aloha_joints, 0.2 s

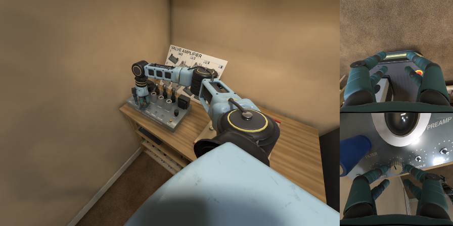R joints 72 48 -75 71 89 -82 -150, 563 -295 897, 2 21 -98, -98 18 2, 33, tips 18 -24 131, 19 25 131, -19 24 131, -19 -24 131. L joints -1 30 -87 42 -152 13 50, 51 316 418, -10 0 -99, 98 -17 -10, 40, tips 19 28 131, 19 -28 131, -19 -28 131, -19 27 131. Torso joints 703. Base. Head -47 50. Camera 105 -57 1398, 44 -47 -77, -73 -68 0
[-0.016, 0.527, -1.518, 0.731, -2.653, 0.235, 0.875, 0.36, 0.019, 0.028, 0.131, 0.019, -0.028, 0.131, -0.019, -0.028, 0.131, -0.019, 0.027, 0.131, 1.253, 0.846, -1.310, 1.233, 1.560, -1.425, -2.617, 0.29, 0.018, -0.024, 0.131, 0.019, 0.025, 0.131, -0.019, 0.024, 0.131, -0.019, -0.024, 0.131, 0.703, 0.000, 0.000, 0.000, -0.822, 0.874]

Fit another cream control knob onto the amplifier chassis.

[-0.016, 0.527, -1.519, 0.729, -2.653, 0.234, 0.874, 0.36, 0.019, 0.028, 0.131, 0.019, -0.028, 0.132, -0.019, -0.028, 0.132, -0.019, 0.028, 0.132, 1.278, 0.857, -1.299, 1.253, 1.567, -1.460, -2.598, 0.31, 0.018, -0.025, 0.130, 0.019, 0.025, 0.132, -0.019, 0.025, 0.131, -0.019, -0.026, 0.131, 0.703, 0.000, 0.000, 0.000, -0.822, 0.874]
